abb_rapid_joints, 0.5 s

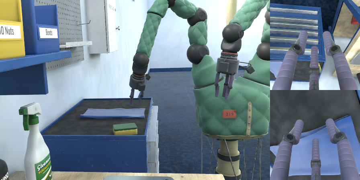R joints 66 -21 49 112 -63 36 -11, 70 -526 58, -35 -21 -91, -5 98 -20, 46. L joints -39 31 14 103 -15 41 -7, 399 -130 152, 0 -13 -99, 85 53 -7, 32. Torso joints 348. Camera 1480 -367 388, -98 -11 -19, -10 99 -4
T_ROB_R: MoveAbsJ [66.3,-21.1,48.5,111.9,-63.2,35.8,-11.4], vmax, fine, tool0;
T_ROB_R: g_MoveTo 45.9;
T_ROB_L: MoveAbsJ [-38.6,31.0,13.6,103.3,-14.8,41.1,-7.3], vmax, fine, tool0;
T_ROB_L: g_MoveTo 32.4;
Set_torso [348.0];

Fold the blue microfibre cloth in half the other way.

T_ROB_R: MoveAbsJ [67.5,-3.8,37.8,95.0,-52.3,40.6,-26.3], vmax, fine, tool0;
T_ROB_L: MoveAbsJ [-38.6,30.9,13.6,103.4,-14.8,41.0,-7.3], vmax, fine, tool0;
